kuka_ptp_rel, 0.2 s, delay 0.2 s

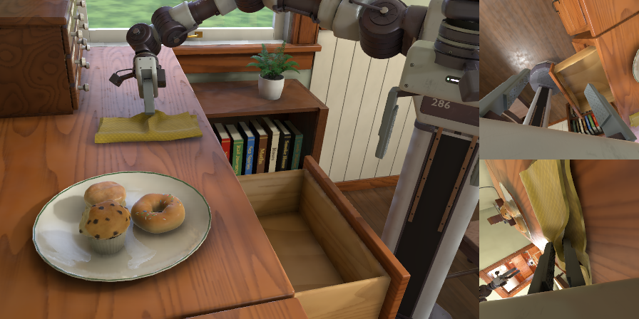R joints 46 104 -91 64 4 73 -22, 323 -654 923, 61 55 -57, -46 -34 -82, 16. L joints 133 -9 -116 68 -77 51 163, 513 -47 1108, 0 0 -100, 0 -100 0, 104. Torso joints 663. Camera 1045 -46 1369, -77 -39 -51, -48 87 6

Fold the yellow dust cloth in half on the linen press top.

R: PTP_REL {A1 -12.35, A2 2.53, A3 8.93, A4 1.49, A5 -0.86, A6 -1.70, A7 -0.65}
L: PTP_REL {A1 -0.01, A2 0.14, A3 0.09, A4 0.16, A5 0.01, A6 -0.10, A7 0.06}
